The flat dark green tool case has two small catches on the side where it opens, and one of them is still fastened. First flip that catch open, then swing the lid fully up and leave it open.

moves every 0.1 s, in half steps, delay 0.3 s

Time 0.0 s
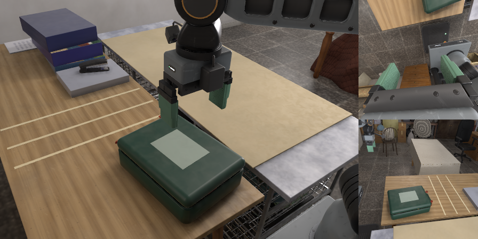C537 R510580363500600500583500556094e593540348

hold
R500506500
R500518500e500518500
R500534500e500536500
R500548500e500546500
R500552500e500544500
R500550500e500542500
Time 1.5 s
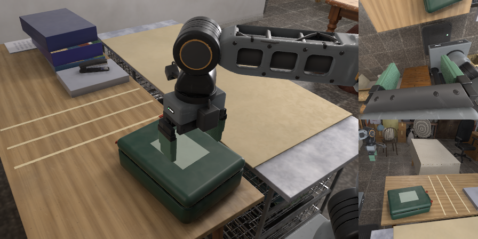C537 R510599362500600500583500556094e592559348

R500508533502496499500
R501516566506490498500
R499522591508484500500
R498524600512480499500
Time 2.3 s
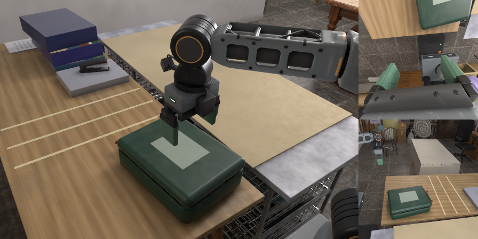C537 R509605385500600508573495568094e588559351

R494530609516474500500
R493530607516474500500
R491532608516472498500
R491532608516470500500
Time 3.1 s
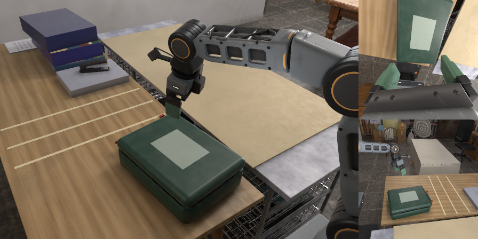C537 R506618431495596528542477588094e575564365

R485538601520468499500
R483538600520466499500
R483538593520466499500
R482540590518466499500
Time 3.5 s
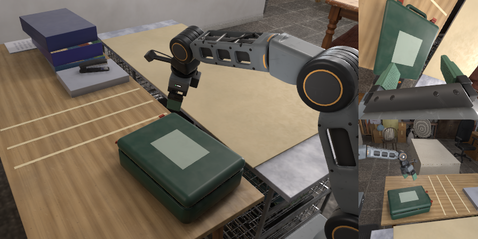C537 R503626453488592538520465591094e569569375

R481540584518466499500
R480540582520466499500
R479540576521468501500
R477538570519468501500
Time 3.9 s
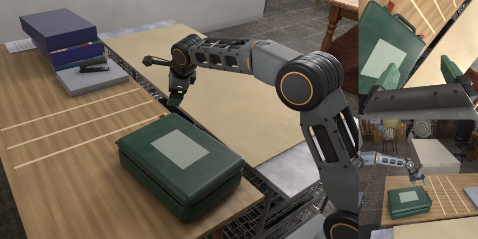C537 R500634472479587545497453588094e564577386

R476540566518466499500
R477540562520466499500
R476540556520466499500
R473542555518468499500
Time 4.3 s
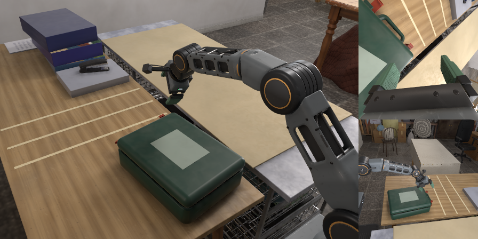C537 R495643487468580550477442578094e561587395

R467552556516470500500
R465558557515476500500
R472550543508486500500
R478534527504494501500
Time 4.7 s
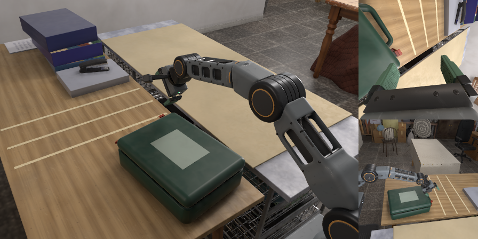C537 R490652499457574551459433562094e558601405

R487516512
hold
hold
hold
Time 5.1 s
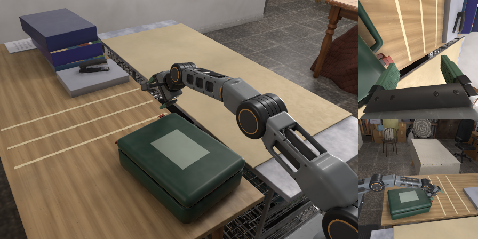C537 R485660506454572551455431557094e555617410

R496516501
R492530502
R494536500
R501526498
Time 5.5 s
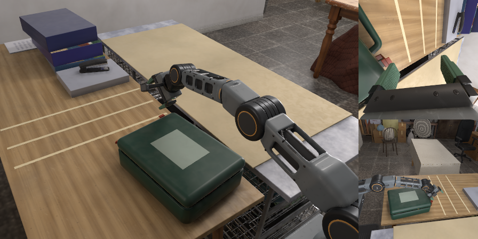C537 R485661506453572552455431556094e555618410

R518514491498502499500
R534506489495506495500
R549506489489510490500
R559512488482514486500
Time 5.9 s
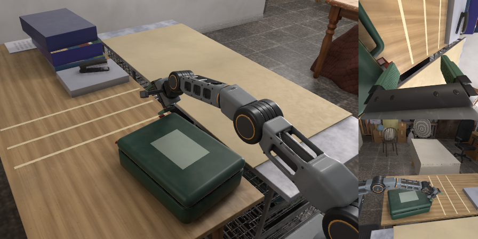C537 R485667505454572551456431557094e555618410

R563514489479516485500
R563512489479514485500
R554510492480512487500
R540508494485510490500
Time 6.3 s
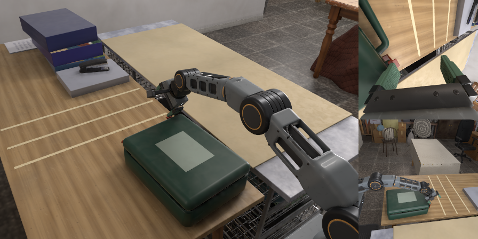C537 R496668503465581547456441568093e558610409

R522504496492506494500
hold
hold
hold
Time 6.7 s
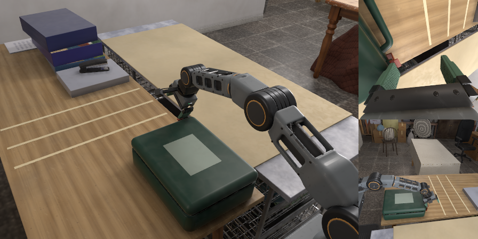C537 R505670502474588540457452576093e560609410

R490500511500498500500
R482504519
R484514517
R492520508
R497518503
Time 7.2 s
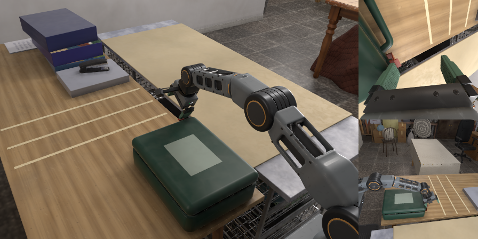C537 R504669503474588540456452576094e559615412

R497516505502500501500
R496520507507500504500
R494526510510500506500
R493530512508500506500
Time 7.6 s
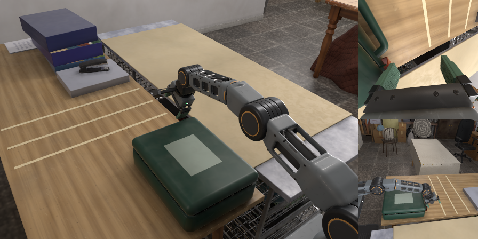C537 R502672505474588540456452576093e558620413

R491536515508500506500
R491544513505500505500
R492542510505500505500
R494532508
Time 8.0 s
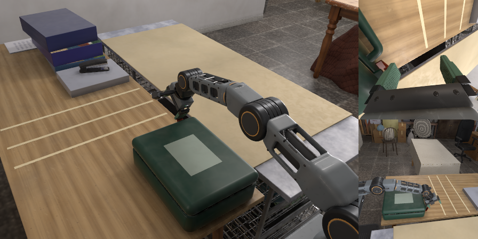C537 R500675508470584546458445572092e558621413

R497526503
R498516501
hold
hold
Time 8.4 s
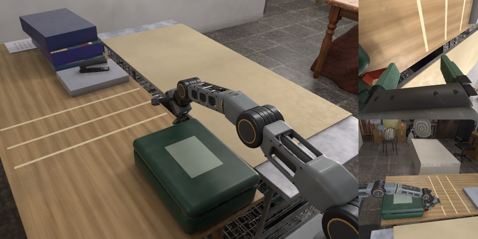C537 R499682510468581549460442571094e557628414

R500510500
R498518501
hold
R500512500
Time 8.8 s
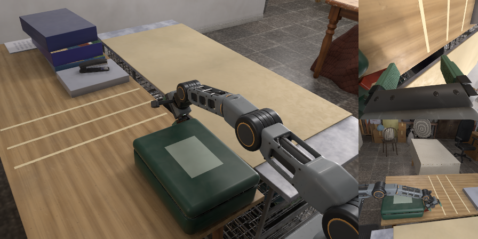C537 R499684510468581549460442570094e557630414

hold
hold
R499500504505500503500
R498484507508500506500
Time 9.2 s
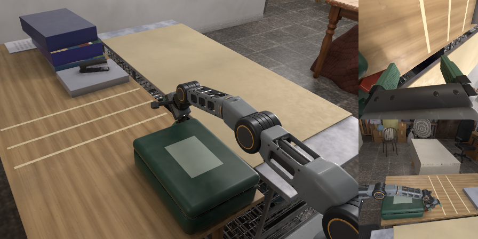C537 R498685510468581549460442571093e557632414

R499452502
R506422492
R518404475
R531406461500502500500
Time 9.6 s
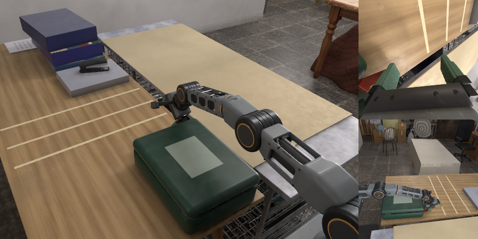C537 R498683511466579551461439569094e558626414

R545420443492508502500
R552442430482514503500
R551462427474518505500
R549476429470522506500
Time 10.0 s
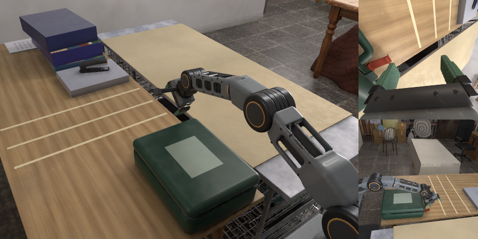C537 R503664505466579552462438569094e562600407

R551484428469524506500
R552488424467524507500
R555492419467524507500
R556496415469524506500
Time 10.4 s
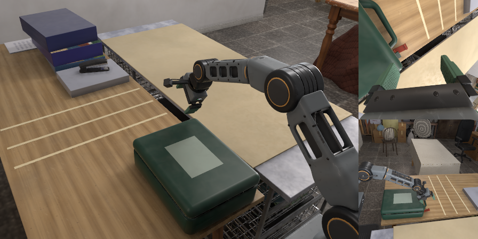C537 R514656490470586542476451583094e569584398

R557498412469524506500
R561498409467524507500
R560500407466524505500
R560504406466524505500
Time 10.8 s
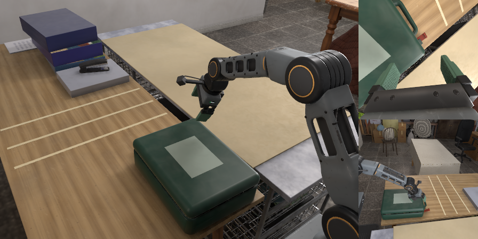C537 R526654472471592527493470595094e576574389

R560506406469524506500
R560506406469524506500
R558504406467524507500
R554506409467524507500
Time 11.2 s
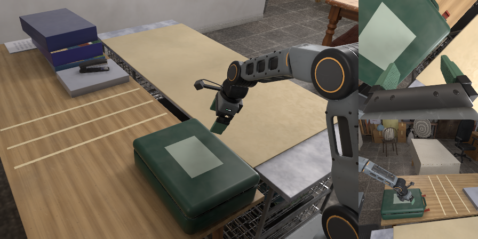C537 R538655453470595510512493599094e584566378

R551508412467524507500
R548508415467524507500
R544508422469524506500
R541508427469524506500
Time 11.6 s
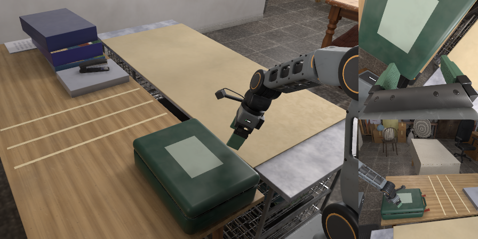C537 R551656433465594495529515595094e591562368

R536510433467524507500
R529512438467524507500
R523512446469524506500
R519512454469524506500
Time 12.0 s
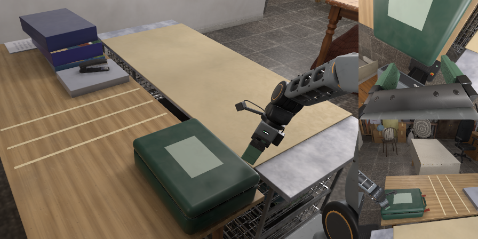C537 R560658417459589481543538582094e595560362

R512514460469524506500
R506518467469524506500
R497528474470522506500
R489538480472520505500
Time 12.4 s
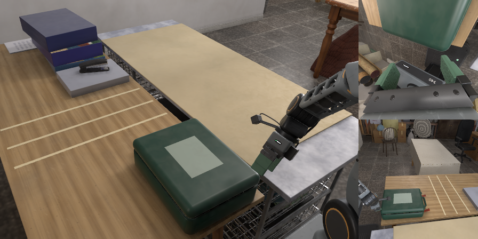C537 R565660406450581470554557562094e596560362

R478548489482514503500
R477550500492506502500
R484532502
hold
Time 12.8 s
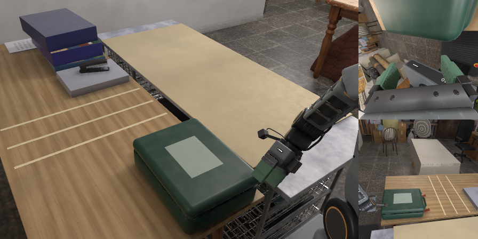C537 R563667401441572462560570540094e596563373

R500500500
hold
R499500502
R493498512
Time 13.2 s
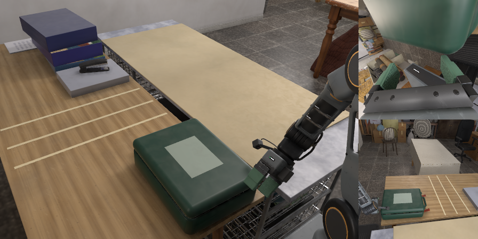C537 R560673401440571462560571538094e595565377

R485500523
R481500530
R480500534
R477500537
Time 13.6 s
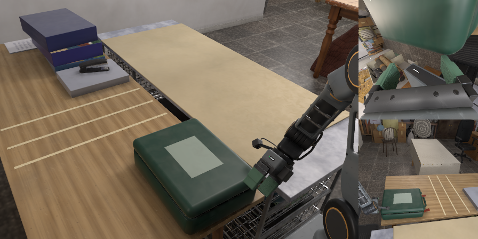C537 R560673403440571462560571538094e594565379

R477500537
R481500530
R485500523
R491500513
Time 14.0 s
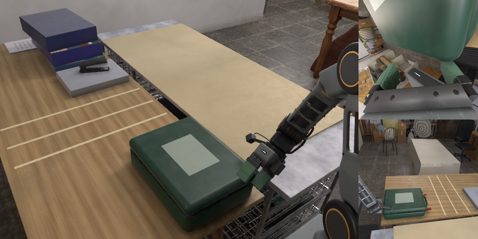C537 R555673409440571462560571537094e592567383

hold
hold
R523498508
R546498517500498500500
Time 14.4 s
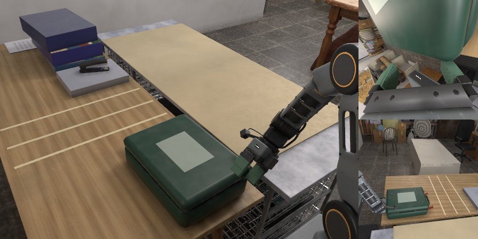C537 R553673413441571462560571538094e591568385

R557500535500494500500
R547502552500494500500
R512506569500494500500
R477508576
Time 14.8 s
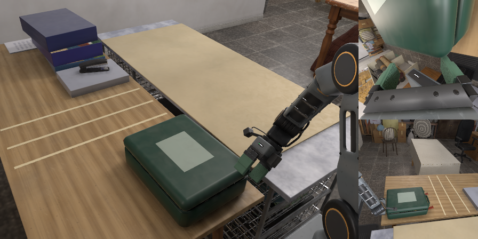C537 R559672416441571461560571538094e594569387

R452508577500496500500
R445506575
R442504571502498499500
R442504569
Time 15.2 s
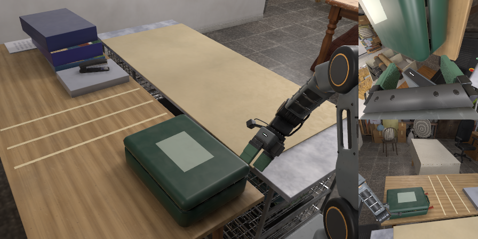C537 R559673431442571459558571540094e592576396

R449504559
R460502546
R478500525501500502500
hold
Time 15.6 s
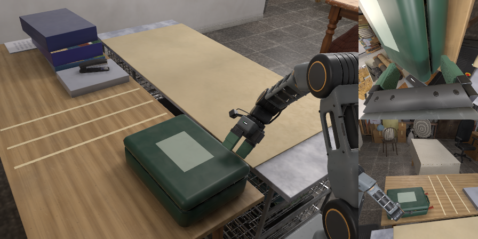C537 R548674445444571458557570542094e587584404

hold
R500500500
R498500501
R490500494
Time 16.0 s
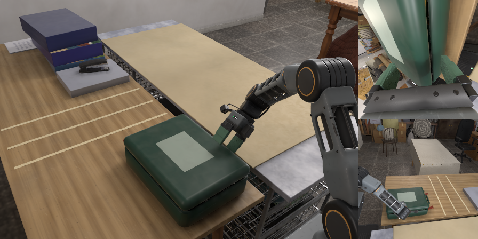C537 R544674450443571458557571542094e585587406

R482500486
R479500485
R484500488
R487500491
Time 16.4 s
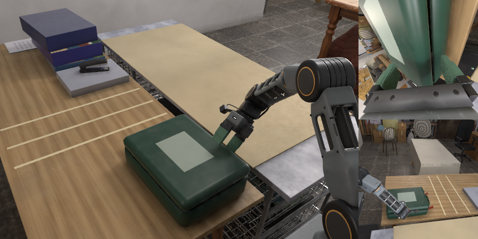C537 R542675449443571458557571542094e584586405

R490498492
R493492496
R495484495
R495474495
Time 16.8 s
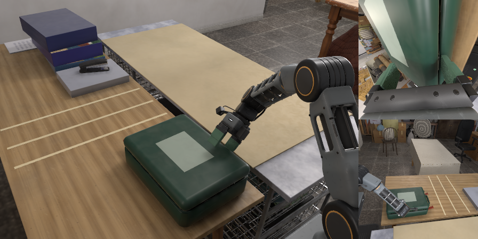C537 R539674447443571458557571542094e583585404

R492464494
R490448492
R487436491
R482428488
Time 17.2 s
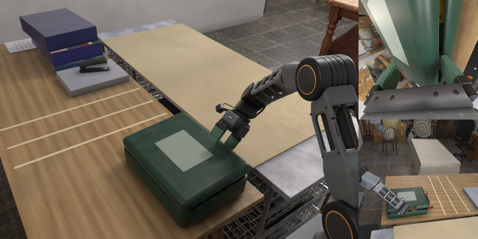C537 R538670446443571459557570542094e583583402

R477422485
R470418479
R464414474
R457416470
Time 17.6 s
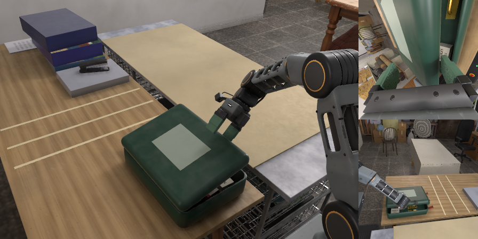C537 R535655444443571459558570542094e584576395

R452418467500500500500
R445424463503500495500
R439430456508498490500
R433440451512498484500
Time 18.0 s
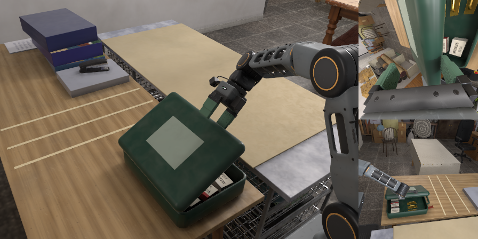C537 R528638438444572459558570542094e583570385

R428448449514498482500
R424456446514498482500
R419464443515498479500
R416474440515498479500
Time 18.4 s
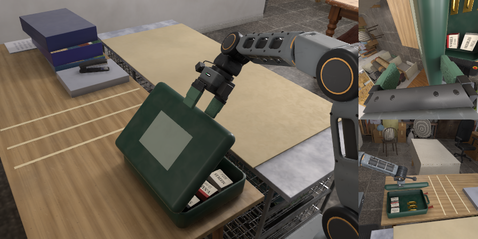C537 R515624429453581466566558548094e581566375

R413484438513498480500
R413494438511498480500
R411502439512500482500
R411512437512500482500
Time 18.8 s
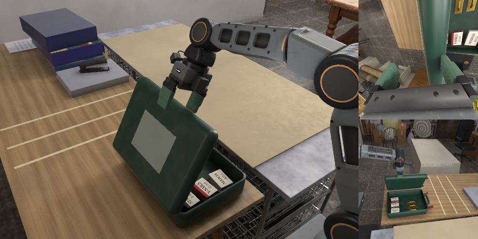C537 R499616417468592477574540554094e575565369

R413520436512498482500
R416526440510498483500
R421532442509498485500
R430534448509500487500
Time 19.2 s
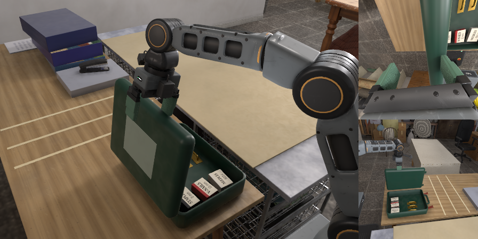C537 R482614405483598489579520558094e563570367

R441534458508500490500
R456530468502500493500
R472526479499500498500
R487520489
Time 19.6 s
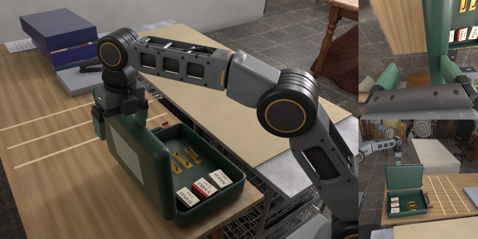C537 R467618394496600498581504559094e548579365

hold
R500514500494500502500
hold
hold
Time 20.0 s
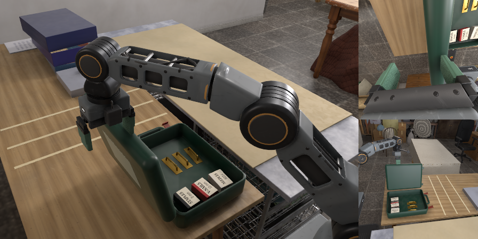C537 R463619391498600500580502559093e544583365

R501494498
R505470495
R513436493
R523414492
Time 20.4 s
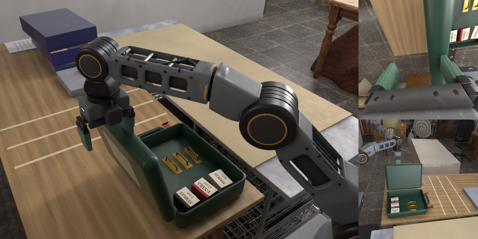C537 R464619391499600499580502560094e543583365

R526422495
R524442498
R514468498
hold
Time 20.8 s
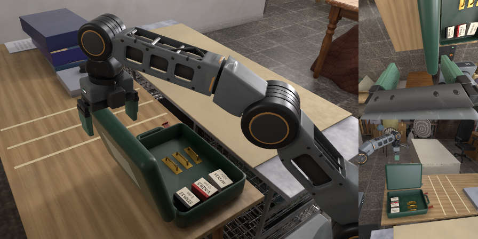C537 R468604389497600498580503559094e545582365

R500500500
hold
hold
hold
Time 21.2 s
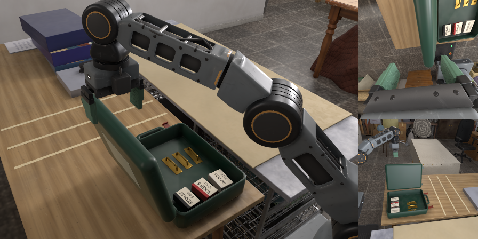C537 R469600389497600498580503559094e545581365

hold
hold
hold
hold
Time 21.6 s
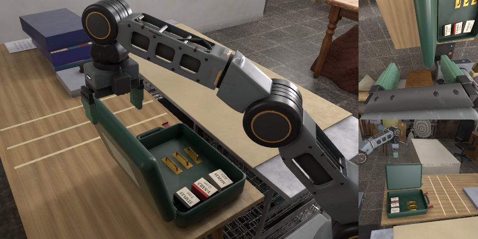C537 R469600389497600498580503559094e545581365

hold
hold
